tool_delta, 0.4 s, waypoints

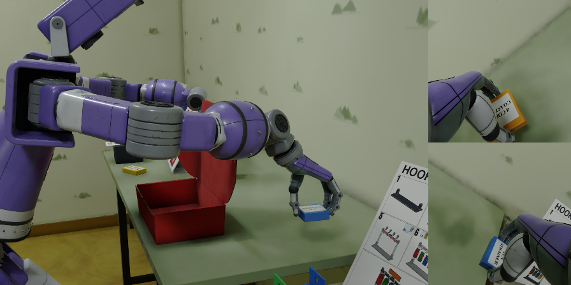R 209 395 1093, 0 100 0, 98 -1 21, 55, tips 15 13 124, 21 82 125, 4 83 125, -13 82 121. L 41 415 1747, 0 100 1, -98 0 -20, 70, tips 15 -5 124, 21 -89 125, 4 -90 125, -13 -90 122. Base. Camera 1305, -1 21 98, 100 3 0

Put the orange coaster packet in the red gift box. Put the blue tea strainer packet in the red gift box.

R495497487500500500485t500514498i500491499m500495499r500498500 L515519466500500500485t500487500i500508500m500503500r500503500 B500500500
